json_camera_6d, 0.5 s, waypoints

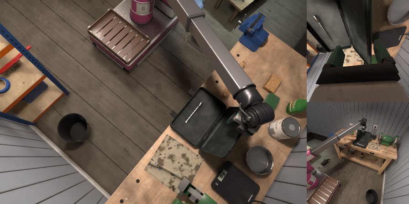R 379 106 882, 0 34 94, 77 60 -22, 80. Camera 1081, 9 -26 -96
{"arm": {"position": [0.379, 0.106, 0.882], "rotation": [0.638, -0.723, 0.265, 0.770, 0.601, -0.215], "gripper": 0.080}}

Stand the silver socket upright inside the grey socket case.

{"arm": {"position": [0.417, 0.060, 0.879], "rotation": [0.620, -0.685, 0.384, 0.777, 0.604, -0.178], "gripper": 0.062}}
